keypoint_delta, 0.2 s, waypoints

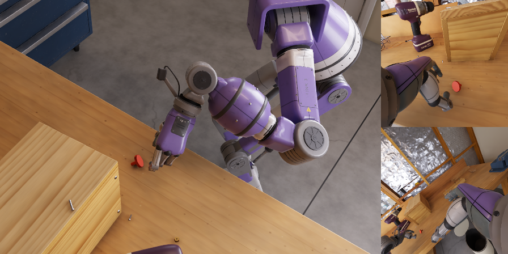R -124 824 1258, 20 36 -91, -98 -1 -22, 96, tips 15 -12 123, 21 106 124, 4 106 125, -13 107 122. L -33 1047 791, -40 92 4, 12 0 99, 29, tips 16 -16 107, 16 -78 107, 6 -43 74, -10 -40 66. Camera 1988, 4 76 65, 100 -5 0

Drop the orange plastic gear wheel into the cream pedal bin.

R500500500500500501500500501 L488513513488500485499495475t500500500i500500500m500499500r500500500
